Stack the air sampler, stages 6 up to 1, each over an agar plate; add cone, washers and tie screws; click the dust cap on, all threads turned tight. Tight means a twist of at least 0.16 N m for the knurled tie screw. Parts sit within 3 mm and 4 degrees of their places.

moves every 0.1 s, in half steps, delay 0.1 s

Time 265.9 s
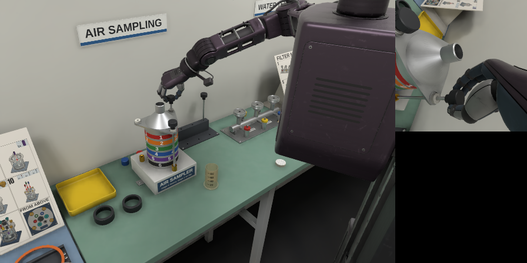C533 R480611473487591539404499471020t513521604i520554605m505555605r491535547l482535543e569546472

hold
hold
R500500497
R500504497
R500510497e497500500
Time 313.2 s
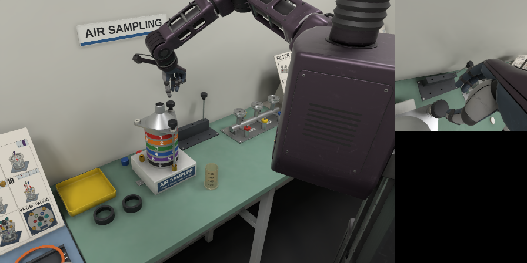C533 R482606478505600495524503597036t512515605i520563605m506564605r492534556l482533550e531526458

R519508531501432489500e561518534
R519508531502434487500e572538541
R519508531504434489500e578550541
R520508533505432490500e582552537
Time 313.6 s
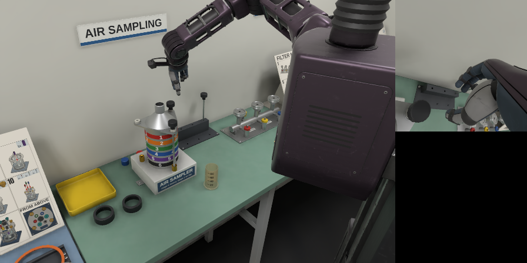C533 R486607484514599500479503598036t512515605i520563605m506564605r492534556l482533550e543529464

R520510530505432490500e581550530
R520510530508432491500e579554524
R522510531509432492500e575542517
R523510530510432494500e570536511
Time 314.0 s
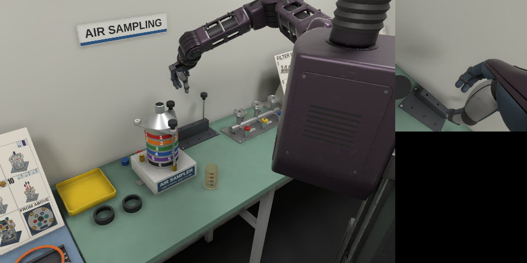C533 R490609491518598512438502578036t512515605i520563605m506564605r492534556l482533550e558539471

R523510530510432494500e563526506
R523510530510432494500
R522508531512432495500
R523510530513432497500
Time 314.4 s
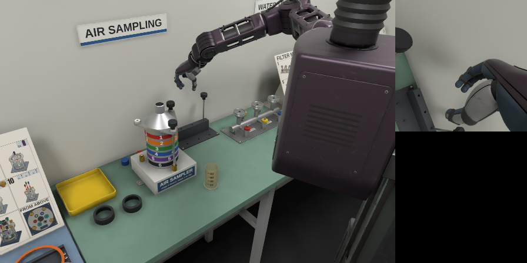C533 R494611498514596526409502542036t512515605i520563605m506564605r492534556l482533550e571544472

R523510530511432498500e543514498
R522510529510436499500
R522508529511440501500
R521508527511444501500
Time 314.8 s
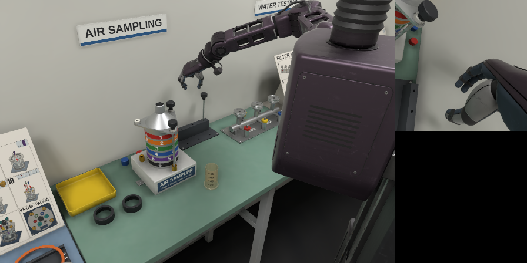C533 R498613505501593536400501499036t512515605i520563605m506564605r492534556l482533550e579546472

R521508527511442504500
R522510531511446504500
R528514545508458503500
R535518557504472502500e490546498
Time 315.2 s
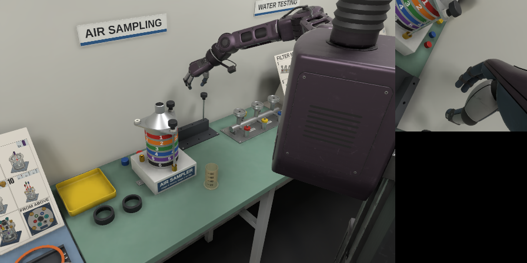C533 R502615512485591540407501464036t512515605i520563605m506564605r492534556l482533550e581550471

R538526565501484502500e479548497
R537536561e467542499
R524536543e466530497
R511532519503500500500e477524498
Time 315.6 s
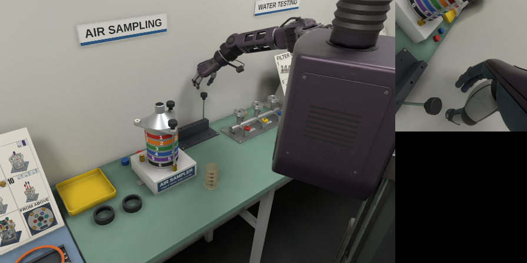C533 R509621524480590538410500455036t512515605i520563605m506564605r492534556l482533550e578558471

R504518505e487510498
R502506499e494504500
hold
hold
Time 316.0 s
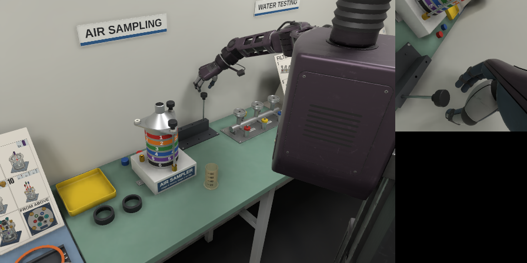C533 R510625526480590539410500455036t512515605i520563605m506564605r492534556l482533550e575561471

hold
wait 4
R500514497
R497532497
R497538497
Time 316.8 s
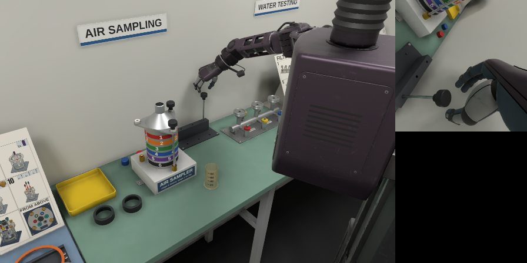C533 R510627526480590539410500455036t512515605i520563605m506564605r492534556l482533550e574561471

R500530497
R502518496e493522498
hold
hold
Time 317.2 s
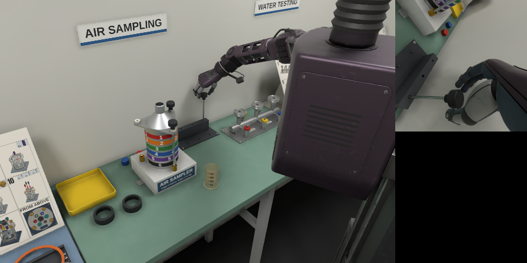C533 R510632526480590539410500455036t512515605i520563605m506564605r492534556l482533550e572566470

R500496497t501505500i500495500m500495500
hold
Rt500505500i500495500m500495500
Rt500504500i500495500m500495500
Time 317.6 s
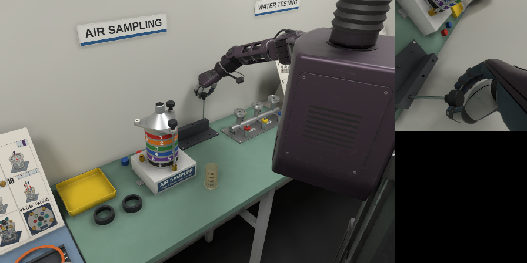C533 R510632526480590539410500456028t513518605i520559605m506559605r492534556l482533550e572566470

Rt500504500i500495500m500495500
Rt500500499i500495500m500495500
Rt500505499i500498499m500499499
Rt501514496i499495498m499496498r500500498l500500498
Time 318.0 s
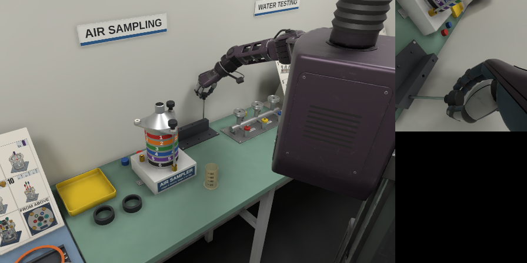C533 R510632526480590539410500456024t513519605i520555606m506555606r492534556l482533550e572566470

Rt502523494i499493498m499493497l501500498
Rt502522493i499491497m499491496r500500497
Ri499489497m500490496l501501498
Rr500500498
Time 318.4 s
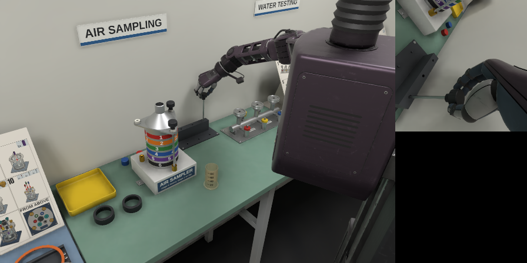C533 R510632526480590539410500456021t513522604i520556605m505556605r492534553l483533548e572566470

Rr500500498l500500498
Rr500500498l500500498
hold
Rr500500498l500500498
R500490497
R500474497r500500498l500501498
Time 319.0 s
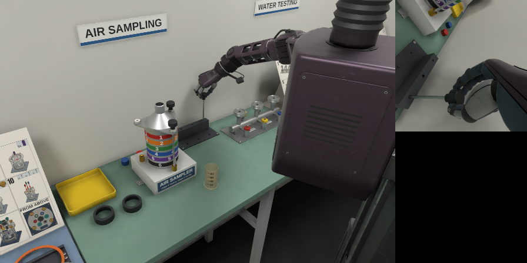C533 R510632526480590539410500455020t513522604i521556605m505556605r492534550l482534545e572566470

R500446497
R500416497
R495398491500502500500t501520494r499501499
R487396479499506498500
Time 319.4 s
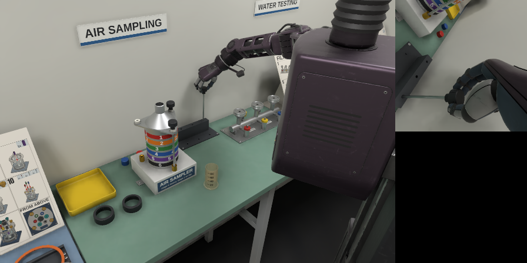C533 R510623526481590540410500456020t513522604i521556605m505556605r492534548l482534543e576561471

R474406464499508498500
R463414448498510501500
R450426432498510501500
R442434420498510501500
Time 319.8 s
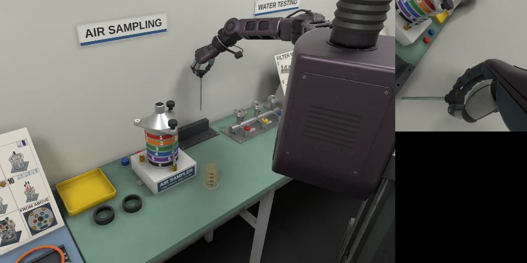C533 R505604520483590540408500460020t512522604i521555605m505556605r491535548l482535543e582553471

R436440413498510501500e493476504
R433442410497510500500e483476504
R433442410499510498500
R433442410499512498500
